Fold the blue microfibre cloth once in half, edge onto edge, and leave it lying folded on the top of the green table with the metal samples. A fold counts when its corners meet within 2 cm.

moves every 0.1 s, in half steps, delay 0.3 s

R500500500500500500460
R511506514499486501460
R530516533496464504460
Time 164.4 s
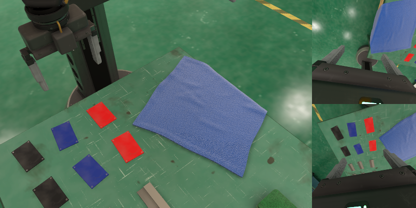C550 R451607355500600500580500560110e398537391 L554607425500600500420500440110e533538486

R548526554493442507460
R561534567490428510460
R563536569489422508461
R563536569489418508500e548490531
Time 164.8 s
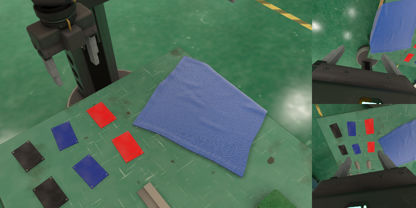C550 R455609360498600497566503575070e401536392 L553607425500600500420500440110e533538486

R559534568490418510500e549488535
R558534567490418510500e551490537
R558534564490420510500e548496534
R558536564489418508500e548498534
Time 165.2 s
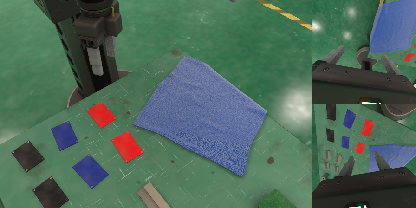C550 R467617374495599488517513598046e410534398 L554607425500600500420500440110e533538486

R556536562489418508500e547500535
R555536561490418510500e547500538
R555536561490418510500e547502538
R555536561490420510500e545504537
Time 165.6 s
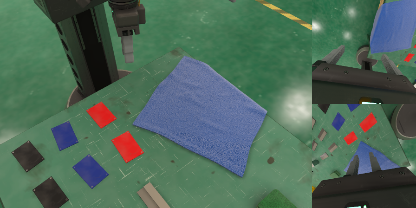C550 R479624386498598478463520591031e420534405 L554607425500600500420500440110e533538486

R555538561489420508500e544506535
R555538561489418508500e544508538
R555540561490418510500e542516528
R555540561490418510500e541526516
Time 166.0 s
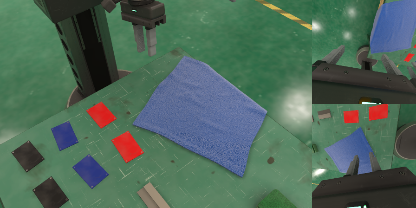C550 R489631398505596472420521556031e429535413 L554607425500600500420500440110e533538486

R554542560490418510500e542534506
R554544560490418510500e542538503
R555548561490418510500e544542504
R555550561489418508500e544548502
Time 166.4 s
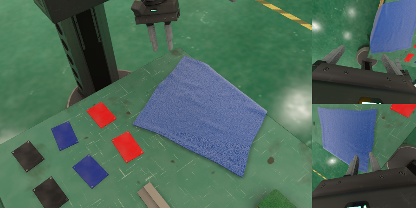C550 R500639410515594471401516504031e438539417 L554607425500600500420500440110e533539486

R554554560490418507500e544554496
R552558558491420508500e544556499
R547560552491426508500e541560499
R541560547490432507500e537566494
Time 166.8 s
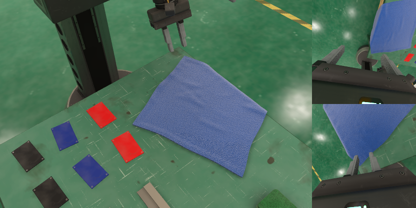C550 R510648422524594475414508450031e447549418 L554607425500600500420500440110e533538486

R531558534493450504500e531568486
R520556523497472503500e528562489
R510544513
R503522506500498500500
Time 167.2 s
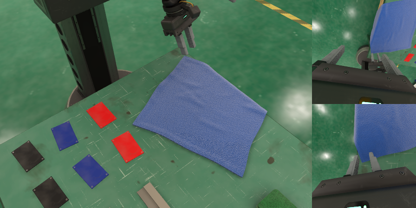C550 R519660431529594481444501417031e454561417 L554607425500600500420500440110e533539486

hold
hold
hold
hold
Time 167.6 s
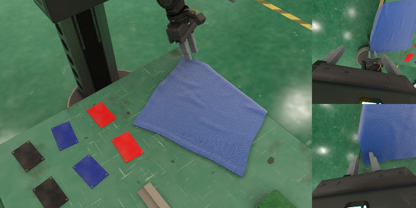C550 R520666432529594482448500414031e457566416 L554607425500600500420500440110e534538486

R499504499
R499508499e500516489
R496510499e500522483
R497510497e500522483
R497508497499500499500e500520486
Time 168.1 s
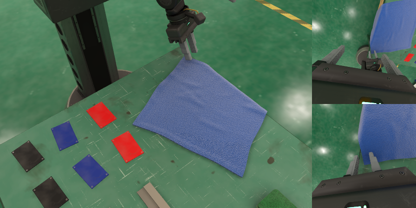C550 R520666432529594482448500415031e457567416 L554607425500600500420500440110e533538486

R497510500e501522487
R499510501e501520490
R499510501e501520490
R500510500
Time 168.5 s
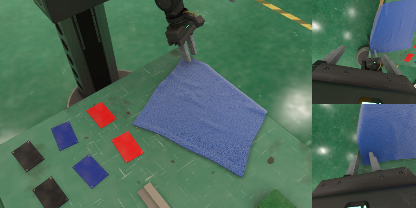C550 R519668432530594482448500415031e457572412 L554607425500600500420500440110e533539486

R500510500
R500510500
R500498500
hold
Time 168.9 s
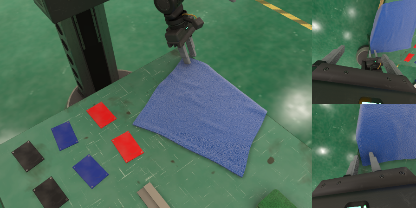C550 R519670432530594482448500415031e457575411 L554607425500600500420500440110e533539486

R500500500
hold
hold
hold
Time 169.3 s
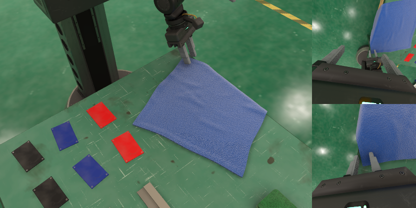C550 R519670432530594482448500415031e457574411 L554607425500600500420500440110e533539486

R499502496500500500490
R496504493500500500479
R493504490
R493504490500500500473
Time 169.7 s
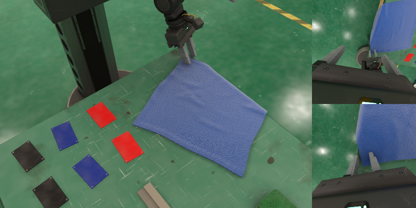C550 R519670432530594482448500415031e457574411 L554607425500600500420500440110e533539486

R494502492
R496502493
R496504493
R497502494
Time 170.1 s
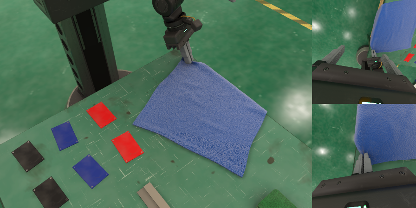C550 R518670430530594482448500415003e456574410 L553607425500600500420500440110e533539486

R496492496
R496478496
R496464493
R494458489
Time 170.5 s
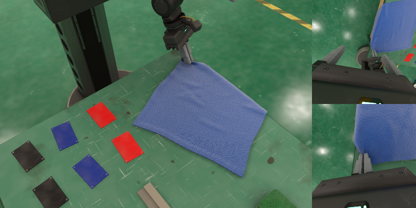C550 R517670429530594482448500415003e455574409 L554607425500600500420500440110e533539486

R494470489
hold
hold
hold
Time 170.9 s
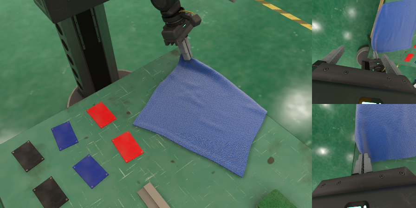C550 R516663427530594482448500415003e453569407 L554607425500600500420500440110e533539486

hold
hold
R492476486
R482452470501500499500
R472432452504498499500
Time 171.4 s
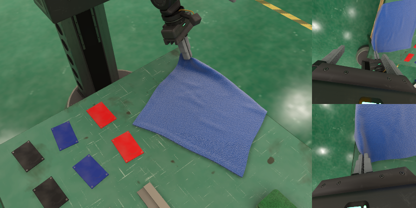C550 R517663427530594482448500415003e453569407 L554607425500600500420500440110e533539486

R465430445504496499500
R462432436504496499500
R461436432504496499500e422458453
R458446426506496497500
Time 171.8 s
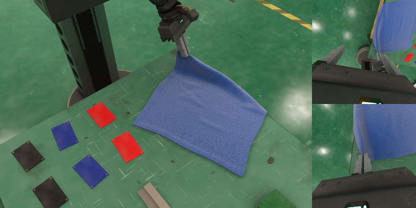C550 R513654421530594483449501414003e444562400 L554607425500600500420500440110e533539486

R454456422506496497500
R451476416506496497500
R449496415507496499500
R451518416508496497500
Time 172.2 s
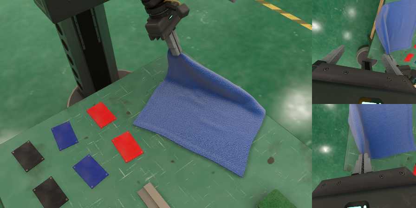C550 R505642407533594487451505413003e428556390 L554607425500600500420500440110e533539486

R452534418507496496500
R455548424504496496500e435540452
R458558429504496496500e445544459
R462564436506496497500
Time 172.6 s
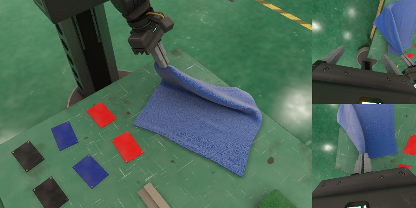C550 R496642391534594492454510412003e413560379 L554607425500600500420500440110e533539486

R465570442506496497500
R470568450
R475562458501498499500
R482550467
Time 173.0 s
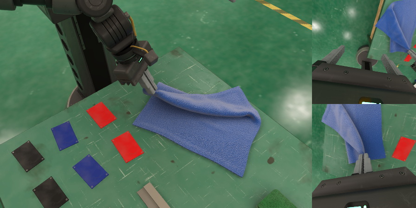C550 R488653378537593497457514411003e403570371 L554607425500600500420500440110e533539486

R486540477500500500519
R492524489
hold
hold
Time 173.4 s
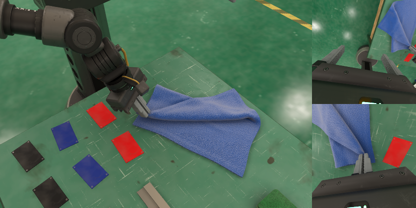C550 R483665370537593498458515411003e400578368 L554607425500600500420500440110e533539486

R503494503500498500514
R513468507500496497500
R530440513499490496500
R559426528496478490500e527458518
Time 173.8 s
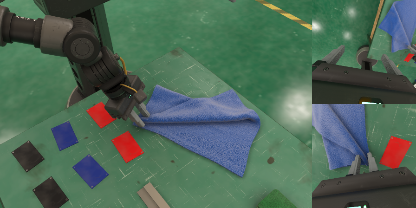C550 R482667369537593498458515411029e399578368 L554607425500600500420500440110e533539486

R588432543493466484500e545466523
R609448553492456480500
R619464557489448477500
R621480557490446476500
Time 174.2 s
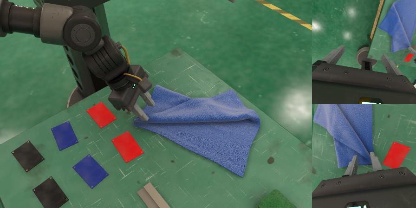C550 R490656372541591500468515407036e404572371 L553606425500600500420500440110e533538486

R620490558490446476500
R620500558490448476500
R614508555489454477500
R603516550492462480500
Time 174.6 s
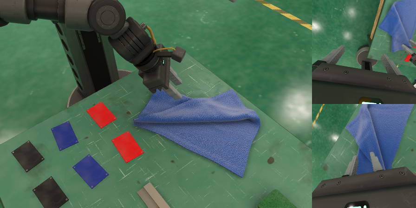C550 R513650383552585511503511401036e418574375 L554607425500600500420500440110e533539486

R588522543494470486500
R562530531497482492500
R544534521497492494500
R521524510
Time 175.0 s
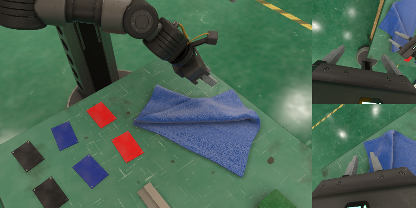C550 R534651394558578522533503406036e433581382 L554607425500600500420500440110e533539486

hold
R500500500500500500500
hold
hold
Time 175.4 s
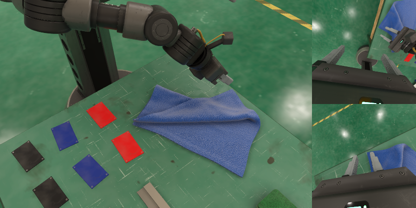C550 R542657398559577525539500408036e439586385 L554607425500600500420500440110e533539486

hold
R499522487
R499544476
R497558475
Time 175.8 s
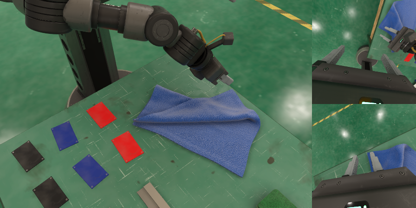C550 R542657398559577525539500408036e439586385 L554607425500600500420500440110e533539486

R499554484
R499542493
R499530496500500497488
R500516494
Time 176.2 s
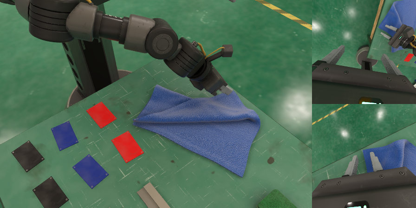C550 R542666394559577525539500408036e440593385 L554607425500600500420500440110e533539486

R503506489500500500476
R504504490
R504504493500500503494
R506504489500500500494
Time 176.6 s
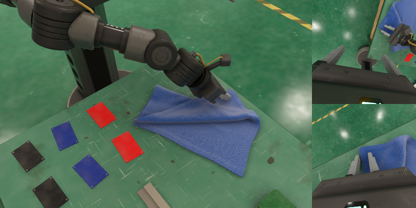C550 R542669392560576525539499408013e440596385 L553607425500600500420500440110e533539486

R506504489
hold
hold
R501494496
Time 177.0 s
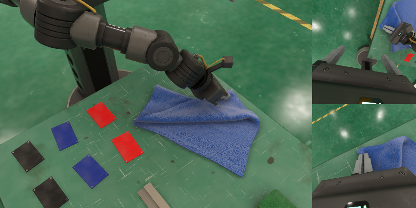C550 R543669390560576526539500408004e441596386 L553607425500600500420500440110e533539486

R500480494
R501466490
R499458487
R500468489
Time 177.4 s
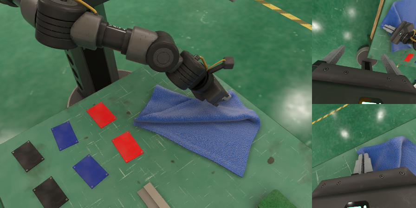C550 R543668389560576525539500408004e441595386 L554607425500600500420500440110e533539486

hold
hold
hold
hold
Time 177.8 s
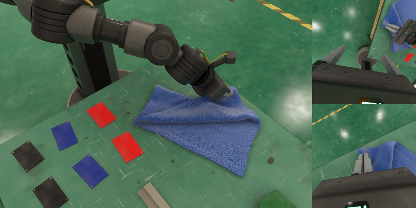C550 R543662388560576525539500408004e440592386 L553607425500600500420500440110e533539486

R497478480500506500500
R497456458500512500500
R497440432496526499500
R496444422496538499500
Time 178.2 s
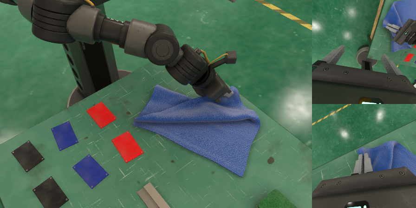C550 R543662387560576525538500408004e440592386 L554607425500600500420500440110e533539486

R496452414494548497500
R495466415494550497500
R496484414493552499500e500486503
R496498414493552499500
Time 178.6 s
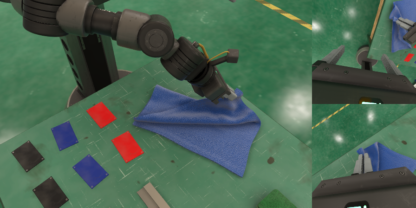C550 R542651372564576509517498401004e437586384 L554607425500600500420500440110e533539486

R497516418494550497500
R496530417493550496500
R496544419494550497500
R496552422493548499500
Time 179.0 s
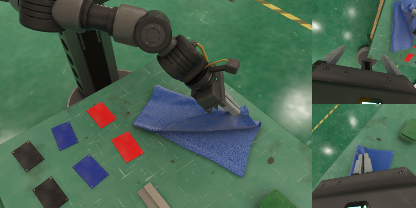C550 R542649356564575484483494402004e438585385 L554607425500600500420500440110e533539486

R497556432493540499500
R497554443496532499500
R499548456
R499538470499508499518
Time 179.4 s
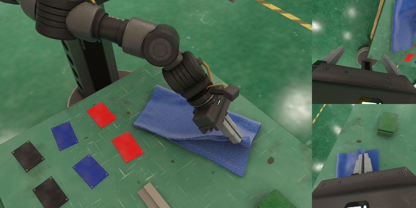C550 R541659341557573462453491412004e444594389 L554607425500600500420500440110e533539486

R500524483
hold
hold
R499494501499500501538
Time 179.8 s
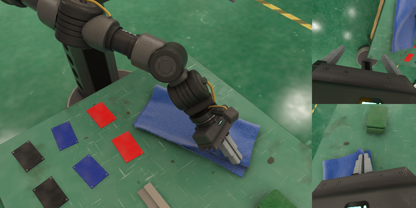C550 R541666334554572457446491416009e449603393 L554607425500600500420500440110e533539486

R497472500
R494444497500500500500
R482418493
R468408487
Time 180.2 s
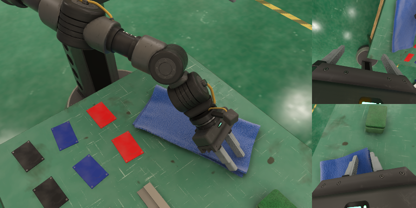C550 R541665334554572456446490416050e449602393 L554607425500600500420500440110e533539486

R452412480
R442426476
R435446474
R436462476
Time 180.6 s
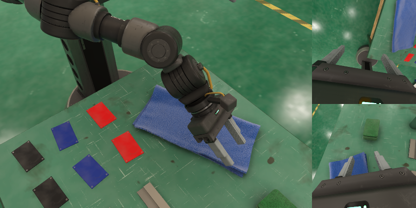C550 R535649332554572456446490416060e441589387 L554607425500600500420500440110e533539486

R445476479
R455482480
R475492489
R490496496
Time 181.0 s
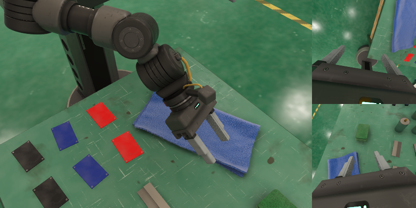C550 R523640327554572456446490417060e428581379 L554607425500600500420500440110e533539486

hold
hold
hold
R472514528504500507460e480482494
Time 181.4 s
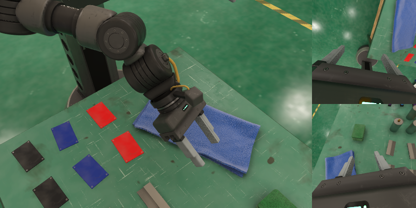C550 R520639325554572457446490416060e425579377 L554607425500600500420500440110e533539486

R445528558511500514460
R419540586518500524460
R408548600524502530460
R401558607530502535464
